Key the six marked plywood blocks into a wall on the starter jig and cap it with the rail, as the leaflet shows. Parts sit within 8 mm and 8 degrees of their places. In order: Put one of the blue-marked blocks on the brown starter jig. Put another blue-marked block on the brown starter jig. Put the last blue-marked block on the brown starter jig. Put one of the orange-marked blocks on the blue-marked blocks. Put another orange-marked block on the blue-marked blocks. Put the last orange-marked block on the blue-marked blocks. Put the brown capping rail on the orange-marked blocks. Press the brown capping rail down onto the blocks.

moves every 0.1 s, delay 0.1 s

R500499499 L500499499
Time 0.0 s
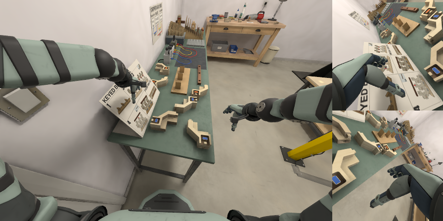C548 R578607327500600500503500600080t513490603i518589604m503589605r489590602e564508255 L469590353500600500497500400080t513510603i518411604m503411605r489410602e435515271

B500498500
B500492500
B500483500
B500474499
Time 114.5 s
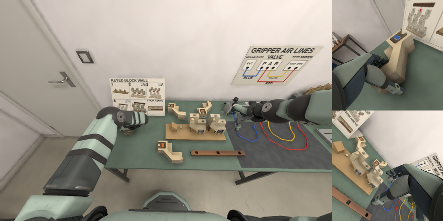C548 R582607326500600500505500600077t512493604i518581607m503585605r490585602e576509250 L436679364499595530600501500074t512506605i518420605m503418605r489417602e455582310

Lt500501500i500505500m500505500r500504500
Li500505500m500505500r500504500
Li500505500m500505500r500504500
Li499500500m500505500r500504500
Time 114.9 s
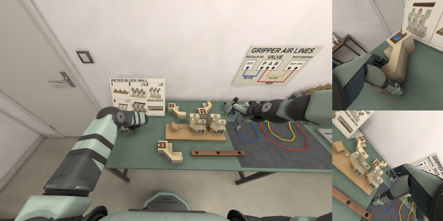C548 R582607326500600500505500600077t512493604i518581607m503585605r490585602e576509250 L436680364499595530600501500072t512508604i518424605m504423605r489423602e455583310

Lt500490502i500505500m500502499r500506500
Lt501472503i500514500m500506499r500506500
Lt502457499i500524498m500511499
Lt502459496i499527496m500514498r500508500
Lm500515498
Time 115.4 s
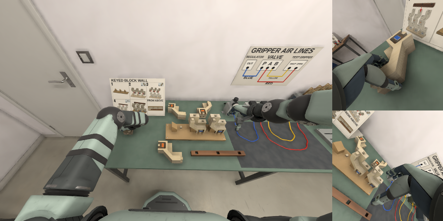C548 R582607326500600500505500600077t512493604i518581607m503585605r490585602e576509250 L436679364498595530600502500055t513491607i518424605m503424605r489423602e455583310

hold
Lt501468495r501508500
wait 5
L499499498
L500498498
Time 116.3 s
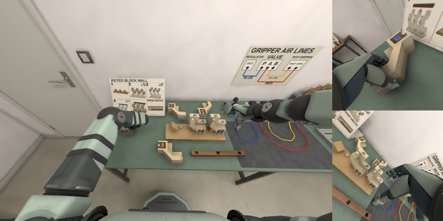C548 R582607326500600500505500600077t512493604i518581607m503585605r490585602e576509250 L436679364498595530600502500054t513491607i517425605m503424605r489423602e455583310

L500496498t500469495
L501494497
L501491496
L502490496
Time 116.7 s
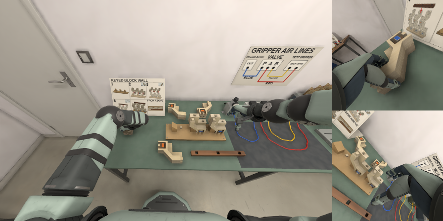C548 R582607326500600500505500600077t512493604i518581607m503585605r490585602e576509250 L437678362499596529600501500054t512492606i517425605m503424605r489424602e454580310

L501490497
L501491497
L500492497
L500495496
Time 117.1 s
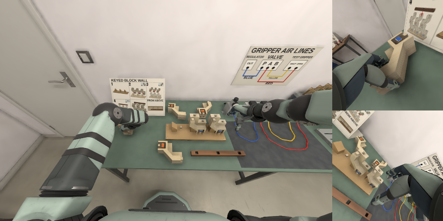C548 R582607326500600500505500600077t512493604i518581607m503585605r490585602e576509250 L437675362499596529600501500054t511492606i517426605m503425605r489424602e454577310

hold
hold
hold
hold
L500498498500503501500
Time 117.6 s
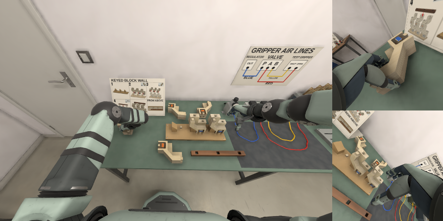C548 R582607326500600500505500600077t512493604i518581607m503585605r490585602e576509250 L437674361499596529600501500054t511492606i517426605m503425605r489424602e454576310

L500498496500506501500
L500497495500509501500
L501497494499512502500
L501497493499514502500
